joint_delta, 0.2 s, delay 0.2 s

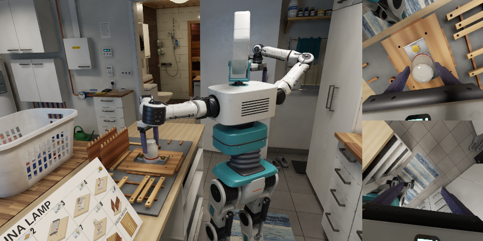R joints -7 122 33 104 -53 102 -150, 350 -369 319, 0 0 -100, 0 -100 0, 128. L joints 71 121 -71 135 -81 85 49, 208 457 105, 0 0 -100, -57 82 0, 87. Torso joints 409. Base. Camera -895 761 647, 86 -38 -33, -42 -91 -3

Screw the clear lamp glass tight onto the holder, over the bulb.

L500500500500500500499486 B500500500
